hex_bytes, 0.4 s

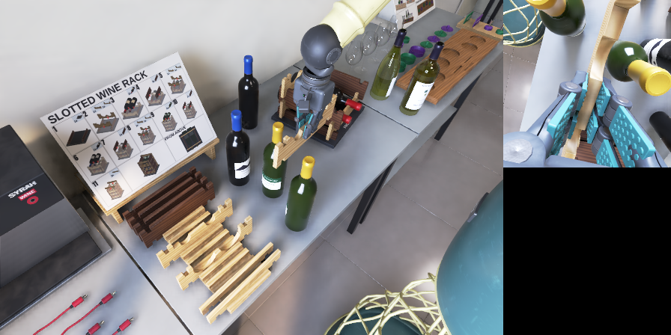R 146 601 631, 0 100 0, -75 0 66, 12. Base. Camera 1708, 0 77 63, 100 0 0

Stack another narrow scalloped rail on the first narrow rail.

34C8A37C57E78017BCFFF800800800
